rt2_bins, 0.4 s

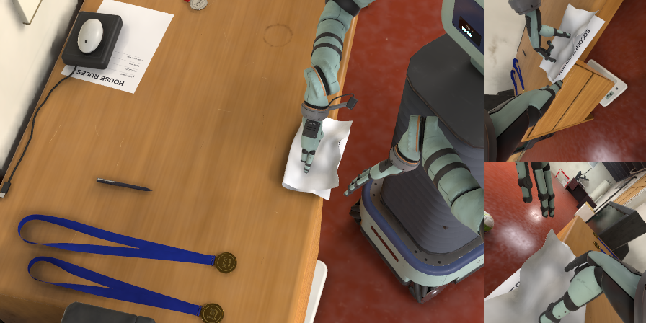R 443 -112 766, -1 0 -100, 80 61 -1, 54, tips 12 -9 104, 13 78 106, 5 37 63. L 368 81 802, 0 40 -92, -77 59 26, 25, tips 47 -87 63, 23 -120 81, 4 -129 85. Camera 953 576 2253, -21 -45 -87, -85 52 -6

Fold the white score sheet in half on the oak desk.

0 128 128 128 128 128 128 87 128 128 128 128 127 128 128 128 128 84 77 133 132 130 126 175 128 128 128 128 128 128 128 128 128
